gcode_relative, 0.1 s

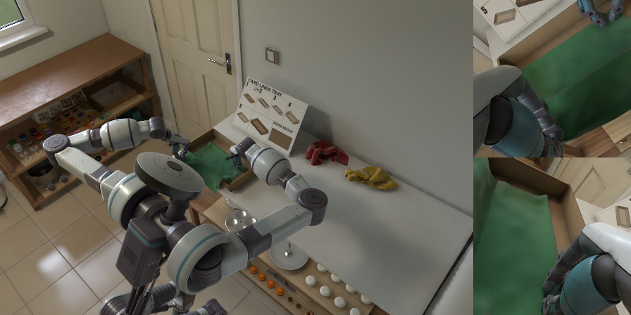R 678 244 825, 0 0 -100, 47 88 0, 4, tips 21 46 153, 30 70 155, 6 70 154. L 483 470 878, -17 1 -98, -98 4 17, 0, tips 21 -45 154, 30 -63 155, 6 -62 154. Base. Camera -260 -816 2293, 47 53 -71, 71 -70 -6

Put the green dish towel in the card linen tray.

T1 G91 G1 X2.4 Y-0.2 Z-0.5 A0.0 B0.0 C0.0 S4.5
